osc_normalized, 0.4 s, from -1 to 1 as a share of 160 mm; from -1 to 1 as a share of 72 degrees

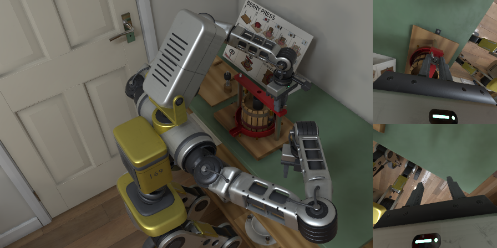R 330 -271 151, 0 0 -100, 69 -73 0, 58. L 460 -34 203, 0 0 -100, -99 -14 0, 20. Base. Camera -283 -771 1198, 30 62 -72, 85 -52 -9

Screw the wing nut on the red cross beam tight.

[0.000, 0.000, 0.000, 0.000, 0.000, 0.000, -0.06, 0.001, 0.000, -0.002, 0.002, -0.007, -0.483, 0.99, 0.000, 0.000, 0.000]
